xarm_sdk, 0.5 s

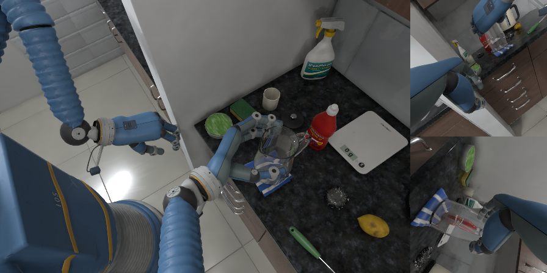R 766 -259 182, 87 -44 -21, 45 89 0, 92, tips 27 22 198, 37 141 200, 7 138 200, -21 139 194. L 513 21 33, 27 -5 -96, -94 17 -28, 34, tips 26 -45 198, 42 -105 200, 11 -104 199, -19 -64 106. Camera 488 -458 865, 17 46 -87, 85 -52 -10
right.set_servo_cartesian([765.9, -259.0, 181.9, -179.8, 78.0, 153.4])
right.set_gripper_position(507)
right.move_thumb(27.0, 22.1, 198.0)
right.move_index(37.1, 141.2, 199.7)
right.move_middle(7.4, 138.1, 199.5)
right.move_ring(-21.1, 139.4, 193.7)
left.set_servo_cartesian([512.6, 21.4, 32.5, -163.8, 0.1, -100.3])
left.set_gripper_position(187)
left.move_thumb(26.4, -44.9, 197.8)
left.move_index(41.9, -104.6, 199.8)
left.move_middle(11.2, -104.5, 199.5)
left.move_ring(-18.6, -64.3, 106.1)

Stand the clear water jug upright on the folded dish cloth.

right.set_servo_cartesian([765.2, -258.7, 168.6, -180.0, 78.1, 153.3])
right.set_gripper_position(424)
right.move_thumb(25.7, 55.0, 193.0)
right.move_index(36.8, 121.9, 199.5)
right.move_middle(7.1, 128.1, 198.5)
right.move_ring(-20.9, 134.8, 193.7)
left.set_servo_cartesian([512.4, 21.3, 32.7, -163.8, 0.1, -100.3])
left.move_thumb(26.2, -44.1, 197.9)
left.move_ring(-18.5, -64.8, 105.9)
